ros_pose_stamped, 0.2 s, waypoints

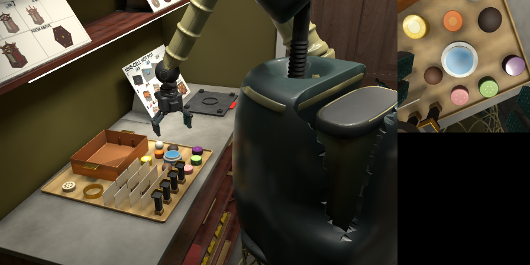R 558 22 152, -1 -1 -100, -29 -96 1, 112. Base. Camera -477 794 828, 66 -58 -47, -67 -74 -3
pose: {position: {x: 0.5580, y: 0.0219, z: 0.1516}, orientation: {x: 0.989, y: -0.146, z: -0.004, w: 0.007}}
gripper: {position: 0.1119}
base: {forward: 0.0000, left: 0.0000, turn_left: 0.000}

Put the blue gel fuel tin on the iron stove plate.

pose: {position: {x: 0.5595, y: 0.0262, z: 0.1386}, orientation: {x: 0.989, y: -0.150, z: -0.004, w: 0.004}}
base: {forward: 0.0001, left: 0.0000, turn_left: -0.001}
